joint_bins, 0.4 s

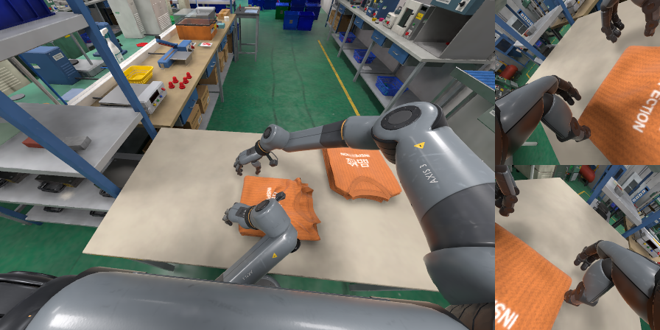R joints 87 30 -121 69 -18 31 96, 551 38 84, 0 -7 -100, -1 100 -7, 56, tips 17 10 124, 27 83 124, 6 83 124, -16 83 121. L joints -12 -4 -56 108 -45 -115 102, 334 39 81, -3 -6 -100, -42 -91 7, 58, tips 17 -10 123, 27 -84 125, 6 -84 124, -16 -84 121. Torso joints 734. Base. Head 5 52. Camera 125 6 682, 61 5 -79, 9 -100 0

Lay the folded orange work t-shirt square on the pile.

118 121 129 118 129 126 122 149 128 128 128 128 128 128 128 128 128 128 128 128 130 137 129 124 138 137 134 166 128 128 128 128 128 128 128 128 128 128 128 128 128 128 128 128 128 128
